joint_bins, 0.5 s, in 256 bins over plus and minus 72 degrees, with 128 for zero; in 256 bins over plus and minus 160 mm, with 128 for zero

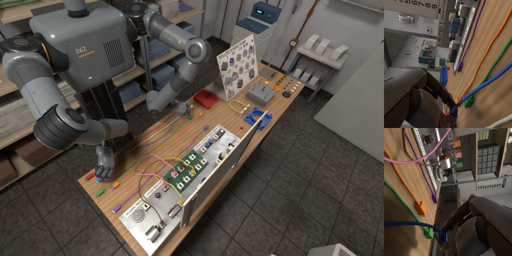R joints 84 28 -132 117 -136 106 -51, 329 -267 61, 2 -71 -71, 96 -20 22, 1, tips 15 34 123, 25 59 125, 6 45 64, -13 42 57. L joints 83 30 -135 117 -139 104 -51, 329 290 53, 1 71 -70, -95 -21 -22, 1, tips 13 -33 123, 24 -57 125, 6 -44 64, -13 -42 57. Torso joints 798. Base. Camera 791 -278 858, -36 49 -79, 75 66 8

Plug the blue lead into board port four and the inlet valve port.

159 165 143 153 133 101 118 0 128 131 127 127 125 127 128 128 128 128 129 127 162 165 128 155 124 94 125 0 128 128 128 128 128 128 128 128 128 128 128 128 127 128 128 128
